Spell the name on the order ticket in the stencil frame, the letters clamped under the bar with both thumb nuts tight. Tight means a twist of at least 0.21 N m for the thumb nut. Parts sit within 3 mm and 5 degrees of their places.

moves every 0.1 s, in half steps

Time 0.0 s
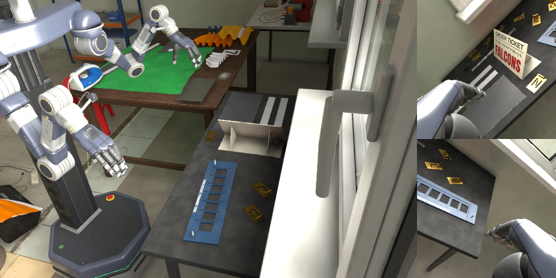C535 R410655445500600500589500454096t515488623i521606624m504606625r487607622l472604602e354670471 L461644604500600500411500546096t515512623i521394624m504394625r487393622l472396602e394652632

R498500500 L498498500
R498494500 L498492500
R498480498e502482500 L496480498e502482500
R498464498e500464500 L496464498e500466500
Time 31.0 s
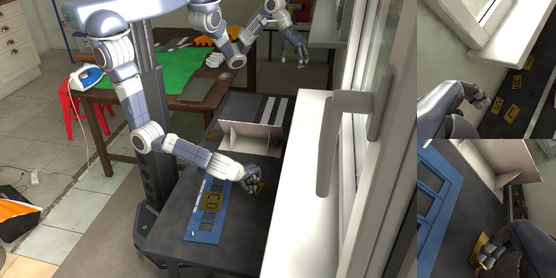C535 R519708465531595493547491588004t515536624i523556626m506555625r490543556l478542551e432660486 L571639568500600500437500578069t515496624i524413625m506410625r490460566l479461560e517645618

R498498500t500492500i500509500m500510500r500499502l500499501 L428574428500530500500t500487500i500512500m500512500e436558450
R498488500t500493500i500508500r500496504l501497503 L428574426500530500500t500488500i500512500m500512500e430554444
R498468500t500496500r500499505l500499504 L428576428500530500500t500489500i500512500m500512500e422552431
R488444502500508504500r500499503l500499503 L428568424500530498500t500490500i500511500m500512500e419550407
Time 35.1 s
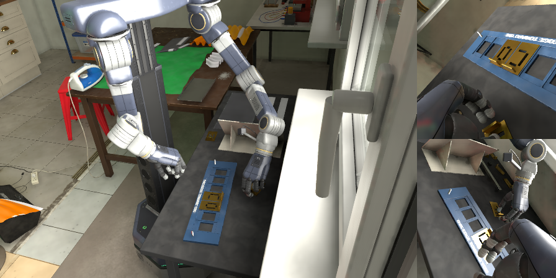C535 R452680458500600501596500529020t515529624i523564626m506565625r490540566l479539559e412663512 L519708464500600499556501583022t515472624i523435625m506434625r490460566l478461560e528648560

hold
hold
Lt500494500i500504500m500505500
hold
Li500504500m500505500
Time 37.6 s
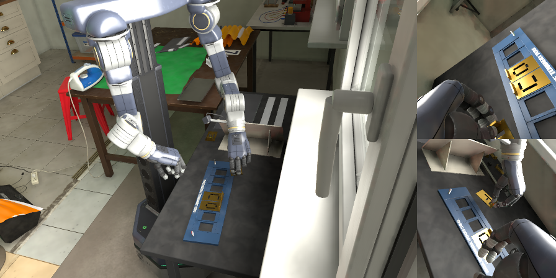C535 R452680458500600501596500529020t515529624i523564626m506565625r490540566l479539559e412662512 L507694476506600497497504600000t515460625i524446625m506447626r490459558l479460552e505661579

L498482526500428506500
L492488530500428504500
L490498532500428500500r499499499l500499499
L490508534500428498500
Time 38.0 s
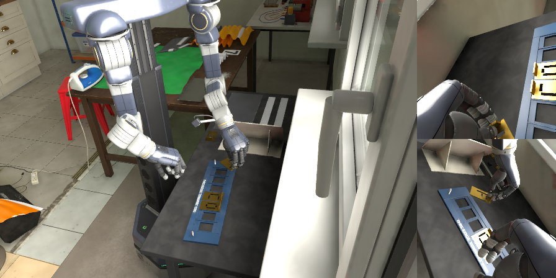C535 R452680458500600501596500529020t515529624i523564626m506565625r490540566l479539559e412662512 L506692482505600498445504583000t515460625i524446625m506447626r490458557l478458551e493663581

L488514536498428496500
L488518536498428496500
L488520534500428496500
L486518530500430496500
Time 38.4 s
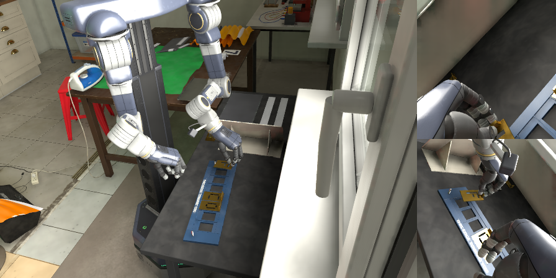C535 R452680458500600501596500529020t515529624i523564626m506565625r490540566l479539559e412662512 L504696490508600499410508542000t515460625i524446625m506447626r490458556l478458551e497663577

L484516524502438498500
L486518516502454500500
L490528510502472500500
L496530506504486500500
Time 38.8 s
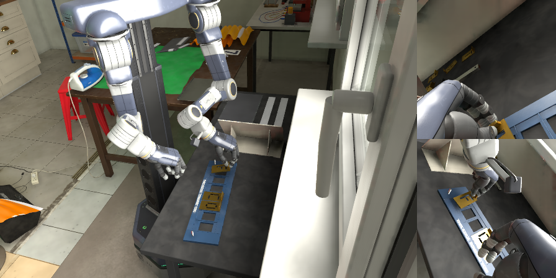C535 R452680458500600501596500529020t515529624i523564626m506565625r490540566l479539559e412662512 L501700492509600501401508514000t515460625i524446625m506447626r490458556l478458551e502661567

L500516504
hold
hold
hold
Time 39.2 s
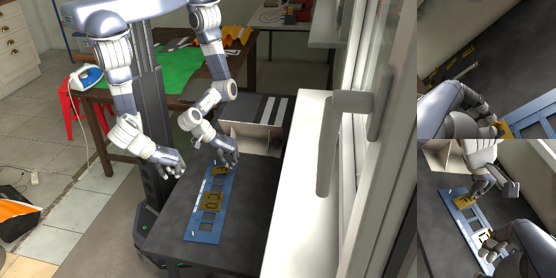C535 R452680458500600501596500529020t515529624i523564626m506565625r490540566l479539559e412662512 L502702493508600503401508512000t515460625i524446625m506447626r490458556l478458551e502661566

L498500500502508502500
L496502500504516504500
L498502500504520506500
L500502500504520506500e502502514
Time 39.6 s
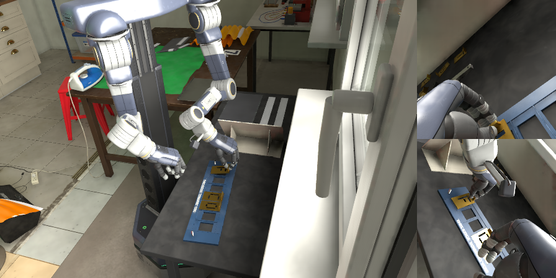C535 R452680458500600501596500529020t515529624i523564626m506565625r490540566l479539559e412662512 L501703492506600505403504524000t515460625i524446625m506447626r490458556l478458551e501661569

L498504502
L498508502
L498510502500500500500
L500508502
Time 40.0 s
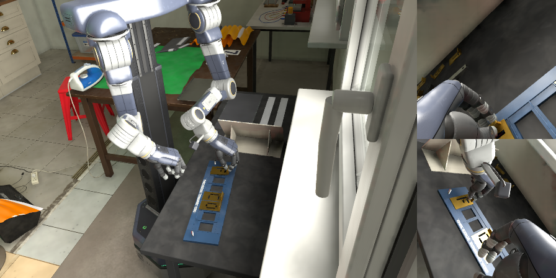C535 R452680458500600501596500529020t515529624i523564626m506565625r490540566l479539559e412663512 L501705493505600506404503527000t515460625i524446625m506447626r490458556l478458551e501661570

L500504502500500502500
L498502500
L496500498498500502500
L496500498496500504500
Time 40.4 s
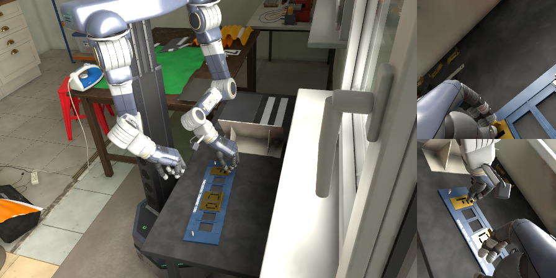C535 R452680458500600501596500529020t515529624i523564626m506565625r490540566l479539559e412663512 L500705492503600505404502527000t515460625i524445625m506446626r490458556l478458551e501661570

L498504502496500506500
L500504504496500506500
L500504504496498508500
L500504504498498508500
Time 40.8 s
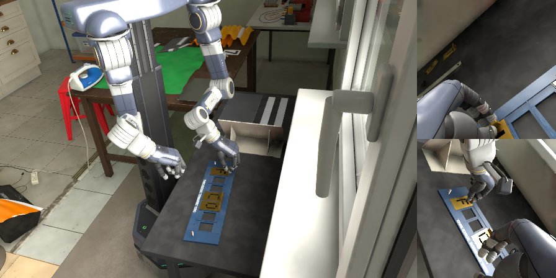C535 R452680458500600501596500529020t515529624i523564626m506565625r490540566l479539559e412663512 L501706492498600502403497526000t515460625i524445625m506446626r490458556l478458551e500662573

L500504504
hold
hold
L500498502
hold
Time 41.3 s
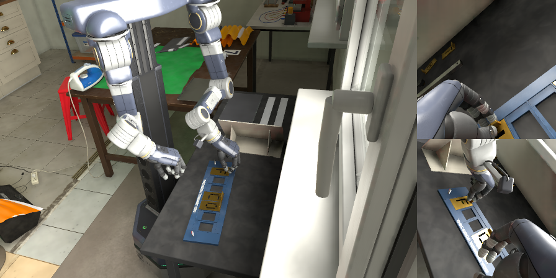C535 R452680458500600501596500529020t515529624i523564626m506565625r490540566l479539559e412663512 L501706492497600502404496526000t515460625i524445625m506446626r490458556l478458551e499662573

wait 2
L498500502t500491497i499504499m500505498r500499500
L498502502t500498500i500501500m500501500r500499500
L498504502t500501500i500499500m500499500r500501500
Lt500502500i500497500m500497500r500501500
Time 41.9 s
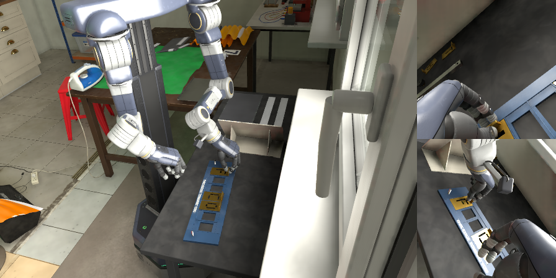C535 R452680458500600501596500529020t515529624i523564626m506565625r490540566l479539559e412663512 L501707492497600502403497526001t515461625i524445626m506445627r490458556l478458551e499662573

Lt500503499i500496499m500496499
L498500502t500507499i500494499m500493499r500500501l500501501
Lt500509500i500492500m500491500r500502503
Lt500507500i500495501m500494500r500501506l501502505
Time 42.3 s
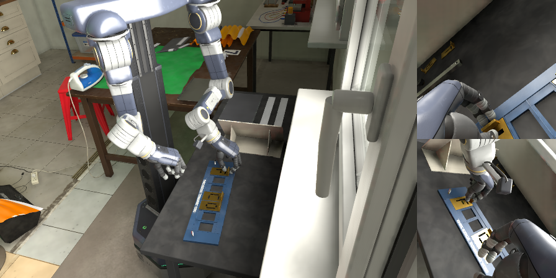C535 R452680458500600501596500529020t515529624i523564626m506565625r490540566l479539559e412663512 L501707492497600502404496526014t515468624i524438625m506438626r490459557l478459551e499662574

Lr500501504l501501504
Lr500500503l501501506
Lr500500502
Lr500500502l500501503
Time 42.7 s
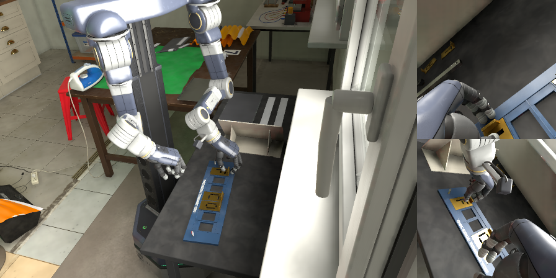C535 R452680458500600501596500529020t515529624i523564626m506565625r490540566l479539559e412663512 L501707492497600502404496526020t515471624i524436626m506435626r490460562l479460558e499662574

Lr500500502
L500498502r500500502l500500501
L500490502r500500502
L500470504
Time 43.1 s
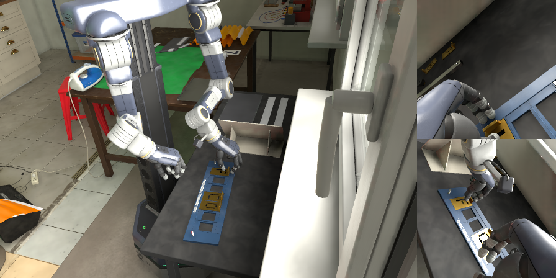C535 R452680458500600501596500529020t515529624i523564626m506565625r490540566l479539559e412663512 L501705493497600502403496526020t515471624i524436626m506435626r490460565l478461559e499662574

L500446514498504498500
L500424540498510496500
L502410564496516494500
L513406580496518490500e367492595
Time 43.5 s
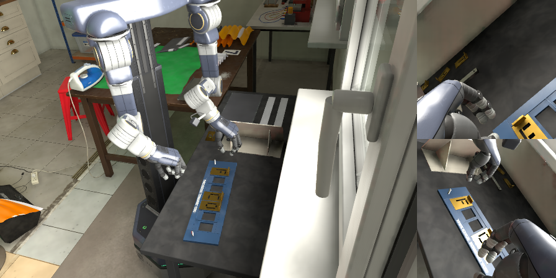C535 R452680458500600501596500529020t515529624i523564626m506565625r490540566l479539559e412663512 L501688502500600500406500535020t515471624i524436626m506435626r490460566l478461559e489663583

L525408588496516488500e369476593
L537414590496516486500
L555426588498514486500
L575446586498510486500
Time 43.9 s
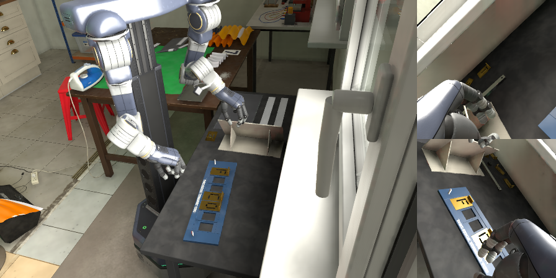C535 R452680458500600501596500529020t515529624i523564626m506565625r490540566l479539559e412663512 L512670521509600497411509545020t515471624i524436626m506435626r490460566l478461559e465656601

L591472577498510488500
L602504565500512490500
L608530551500514494500
L608548539500516498500
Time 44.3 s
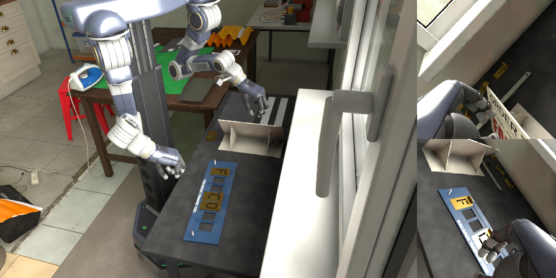C535 R452680458500600501596500529020t515529624i523564626m506565625r490540566l479539559e412663512 L535673534513599495417514554020t515471624i524436626m506435626r490460566l478461559e455651605

L608560531502520500500
L608568523502524502500
L606572517500528504500
L604574515500532506500
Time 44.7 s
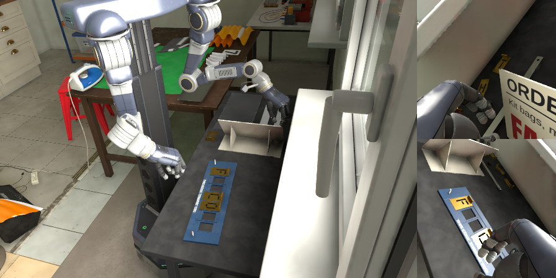C535 R452680458500600501596500529020t515529624i523564626m506565625r490540566l479539559e412663512 L558688539509599495429511569020t515471624i524436626m506435626r490460566l478461559e466659594

L602568509498536504500
L600548491496544500500
L598528469492550496500
L596514449490552494500
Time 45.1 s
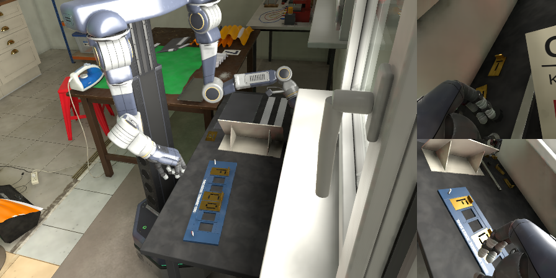C535 R452680458500600501596500529020t515529624i523564626m506565625r490540566l479539559e412663512 L580698534506599487456514589020t515471624i524436626m506435626r490460566l478461559e490663573

L590508441492548494500
L580504443492542496500
L564506454494534498500
L542514470496522498500
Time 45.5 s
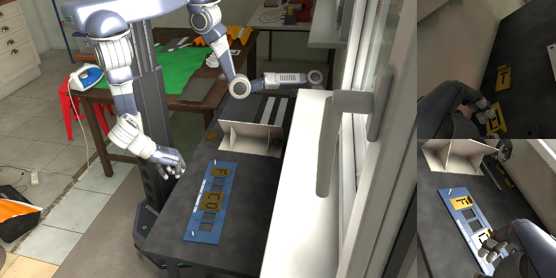C535 R452680458500600501596500529020t515529624i523564626m506565625r490540566l479539559e412663512 L597700522503598480484520597020t515471624i524436626m506435626r490460566l478461559e517655562

L522518484498512498500
L508512494
hold
hold
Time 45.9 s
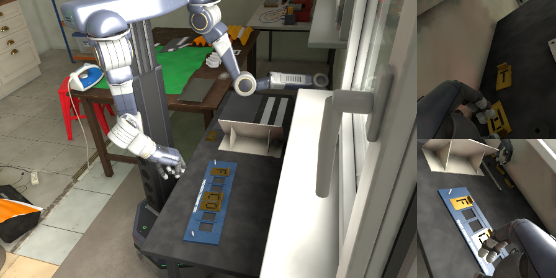C535 R452680458500600501596500529020t515529624i523564626m506565625r490540566l479539559e412662512 L599702521503598480488521597020t515471624i524436626m506435626r490460566l478461559e522652561

hold
hold
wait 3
L500508500t500498499i500502499m500502499
L504518502498502500500t501493499i500504499m500504499r500500499l501500499
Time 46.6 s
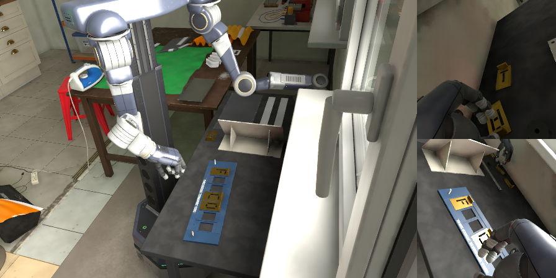C535 R452680458500600501596500529020t515529624i523564626m506565625r490540566l479539559e412663512 L599703521503598480488521597020t515471624i524436625m506436625r490460566l478461559e522652561

L504520504t500497500i500502500m500502500r500500501l501500500
L502518502t500494499i499503500m500503499r500500499l500500499
L498516502t499503501i500498501m500499501r500500501l500500501
L498510500i500498500
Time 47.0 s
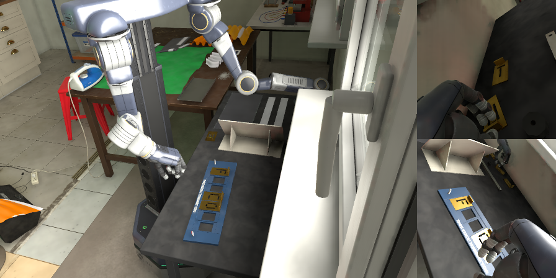C535 R452680458500600501596500529020t515529624i523564626m506565625r490540566l479539559e412663512 L600708521502598479488521597011t515465624i523439625m506439625r490460565l479461559e524651562

L498504500m500498501
Lm500499500
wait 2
Lt500494500i500504500m500506500
hold
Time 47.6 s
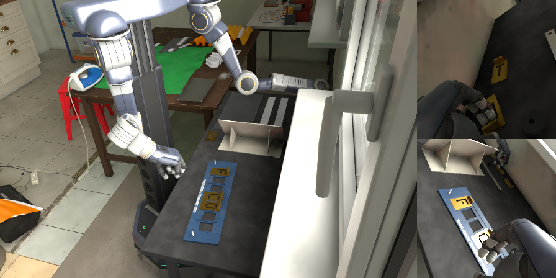C535 R452680458500600501596500529020t515529624i523564626m506565625r490540566l479539559e412663512 L600708521502598479488521597015t515468625i524438625m506438626r490460566l479461560e524651562

Lt500494500i500505500m500506500
Lt500494500i500505500m500506500
Lt500495500i500505500m500506500
Lt500494500i500505500m500506500
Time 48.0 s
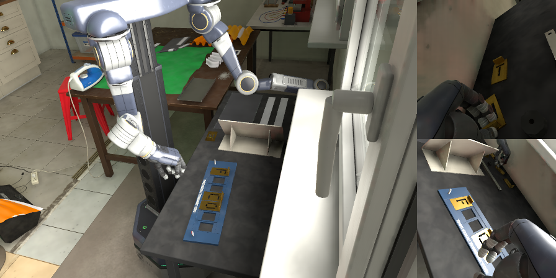C535 R452680458500600501596500529020t515529624i523564626m506565625r490540566l479539559e412663512 L600708521502598479488521597002t515462625i524444626m507445626r490460566l479461560e524651562

L498486502t500499499i500505500m500501499
L496464504t501493498i500502499m499504498
L476448520496502496500t501487495i499504498m499506496r500499498l500500498
L440442546492504494500t502482493i498505497m499509495r500500497
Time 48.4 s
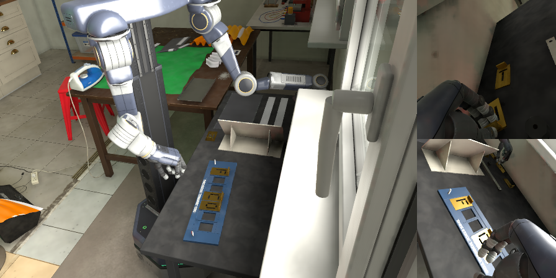C535 R452680458500600501596500529020t515529624i523564626m506565625r490540566l479539559e412663512 L598702523503597478489523597001t515461625i524445626m506446626r490460566l479461559e521653562

L414446569488506494500t502483494i498507497m499509495r500500497l501500497
L402454577486510492500r500500497
L401458579488512492500r500500497l501499497
L403454579490512494500r500500497
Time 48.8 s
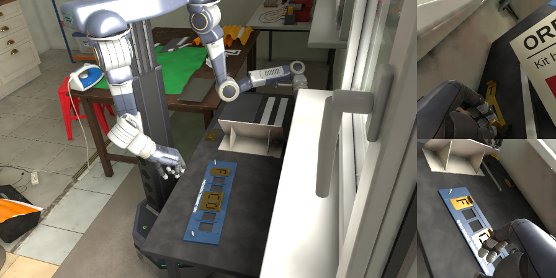C535 R452680459500600501596500529020t515529624i523564626m506565625r490540566l479539559e412663512 L578691539508595469497531595000t515460625i524445625m506446626r490460562l479460556e503661569

L406442563494516494500
L410426535500522490500r500500497l500500498
L420420491506522490500
L434426438512518490500
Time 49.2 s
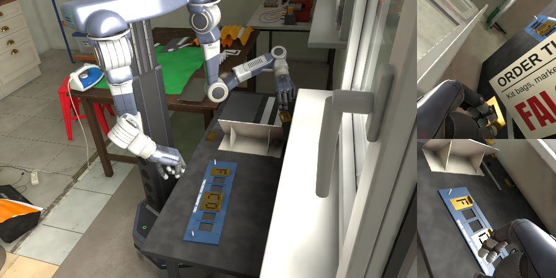C535 R452680459500600501596500529020t515529624i523564626m506565625r490540566l479539559e412663512 L559676546511594468512531594000t515460625i524445625m506446626r490460559l479460553e492663574

L439440402516512490500t501485494r500499498l500499498
L441460390514508490500
L439484390512508492500
L435508392510506494500r499499499l500499499
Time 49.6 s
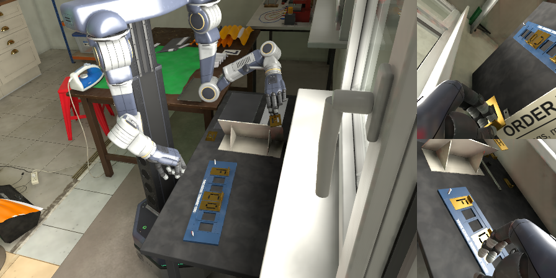C535 R452680458500600501596500529020t515529624i523564626m506565625r490540566l479539559e412663512 L546667523516596478521518596000t515460624i524445625m506446626r490459557l479459552e487663577

L431530396508506496500
L425550402506508500500
L425564408506510502500r500498499
L431574412506512504500
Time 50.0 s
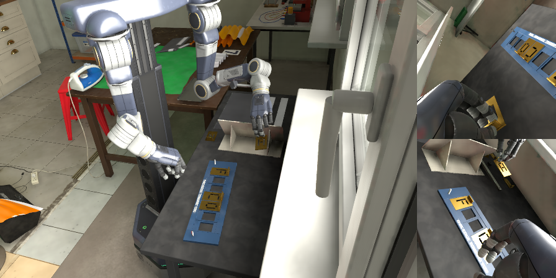C535 R452680458500600501596500529020t515529624i523564626m506565625r490540566l479539559e412663512 L530677501515597484527512596000t515460624i524445625m506446626r490458556l478458551e484663581

L445582416506516508500
L463588416506522512500
L492582424508528516500
L524566438508534518500
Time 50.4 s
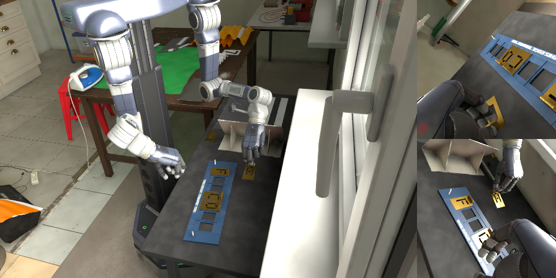C535 R452680458500600501596500529020t515529624i523564626m506565625r490540566l479539559e412663512 L521695483504599489542508590000t515460624i524445625m506446626r490457556l478458551e491663573

L534550460506530514500
L526542482502518508500
L512534496
L502524502
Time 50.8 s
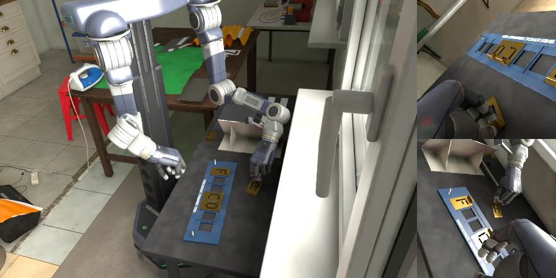C535 R452680458500600501596500529020t515529624i523564626m506565625r490540566l479539559e412663512 L526706477496600492555509583000t515460624i524445625m506446626r490457556l478458551e500660562

L500516502500500500500
L500512502
L500506500
hold
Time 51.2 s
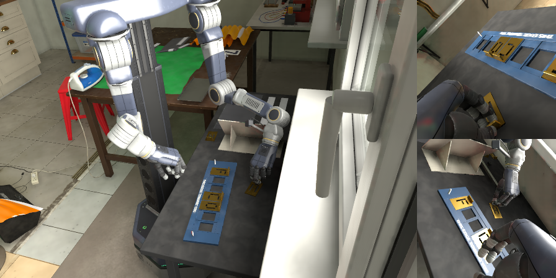C535 R452680458500600501596500529020t515529624i523564626m506565625r490540566l479539559e412662512 L526708477495600492555509583000t515460624i524445625m506446626r490457556l478458551e500660562

hold
Rt500499500i501501500m500501500 L500502502t500488496i499506498m500506498
Lt500496499i500502499m500502499
L500500500t500501500i500499500m500499500
Rt500499500 Lt500502500i500498500m500498500
Lt500503500i500496500m500497500
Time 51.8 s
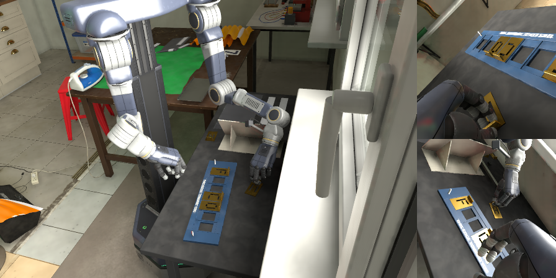C535 R452680458500600501596500529022t515528624i524565626m506565625r490540566l479539559e412663512 L526708477496600492555509583003t515462625i524444625m506445626r490457556l478458551e500660562

L498500502t500504500i500495500m500496500
Lt500510499i500491500m500490499r500502504l500502504
Ll500501503
Lt500506500m500494500r500502507l501502506
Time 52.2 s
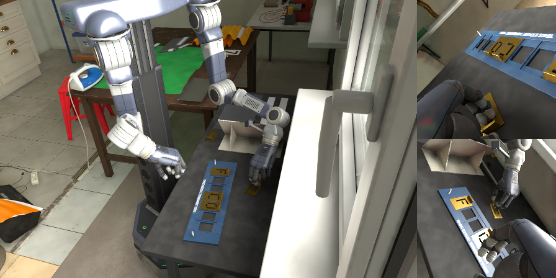C535 R452680458500600501596500529022t515528624i524565626m506565625r490540566l479539559e412663512 L526709477496600492555509583021t515471624i524435625m506435625r490459559l478459554e500660562

Lr500500504l500500503
Lr500500502l500500503
Lr500500502l500500502
hold
Lr500500502
R502500502 L498494502r500500502l501500501
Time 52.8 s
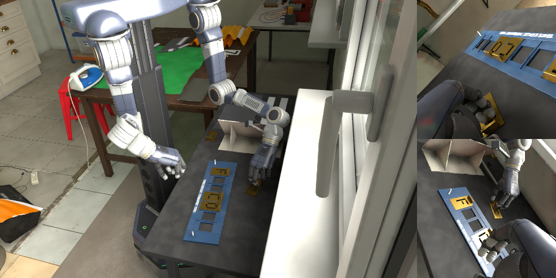C535 R452680458500600501596500529022t515528624i524565626m506565625r490540566l479539559e412663512 L526709477496600492555509583023t515472625i524434625m506434625r490459564l478460558e500660562

R516510506500494500500 L496474502
R532520510500490500500 L490454508498496496500l500501501
R552530516498484500500 L472446526494484486500l500501501
R568538520498480500500 L454446546490474476500
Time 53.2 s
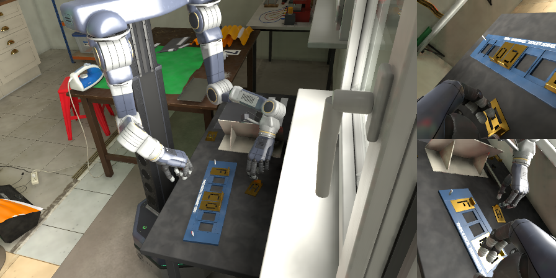C535 R460685460500600501593500536023t515528624i524565626m506565625r490540566l479539559e411663511 L524700480501599490550508586023t515472625i524434625m506434625r490459566l478461560e495662567

R586530523500476498500 L464434564490472478500
R606512525500474498500 L494416576492476484500
R620502527500472500500 L527410580498484490500
R622500531500470500500 L553416580502492498500
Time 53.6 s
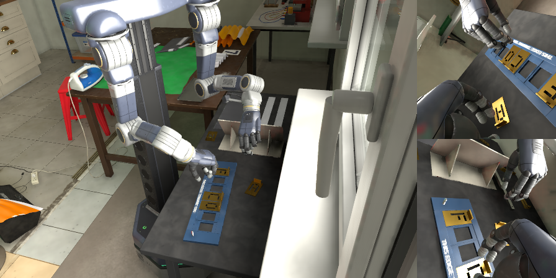C535 R482689465499600501584500554023t515528624i524565626m506565625r490540566l479539559e416663501 L522683495517598486536508593023t515472625i524434625m506434625r490459566l479461560e484663582

R620500531500470498500 L567428584506500504500
R618498529500472496500 L569436592506506504500
R616500529500472498500 L567458602506508502500
R614506531500472498500 L561486610508506502500
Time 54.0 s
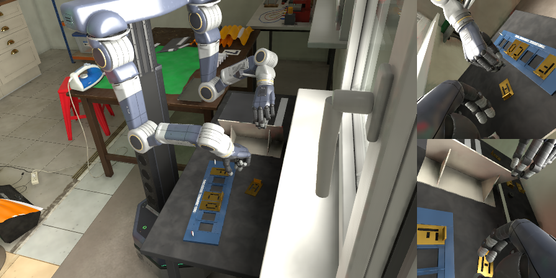C535 R509689471499600501570500572023t515528624i524565626m506565625r490540566l479539559e432660487 L537670515515598488537505593023t515472625i524434625m506434625r490459566l479461560e489663575

R596524527500474498500 L555518612508500502500
R570546522500476498500 L549548612504494502500
R542552512500482496500 L555564600502490504500
R520542506500490496500 L571570580502490506500
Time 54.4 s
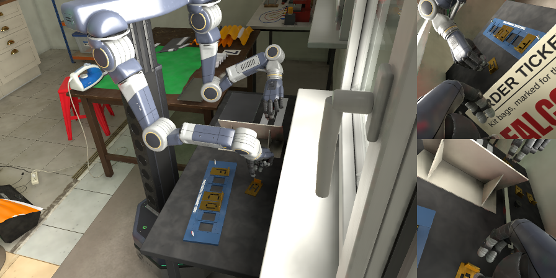C535 R525698476499600501556500583023t515528624i524565626m506565625r490540566l479539559e445654481 L549679539513599492534503594023t515472625i524434625m506434625r490459566l479461560e489663575

R506526500 L590568551504496506500
R500510498 L606560525506504508500
L612550505506510508500
L610540493506512506500
